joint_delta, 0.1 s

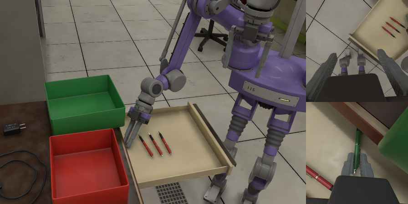R joints 27 55 158 21 49 -30, 523 -421 15, 62 -6 -78, -10 -99 0, 11. L joints -28 25 75 -4 83 29, 484 -85 445, 0 0 -100, 0 -100 0, 80. Torso joints 291. Camera 1268 17 840, -74 -34 -58, -47 88 8

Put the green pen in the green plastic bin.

R500497498499501500497
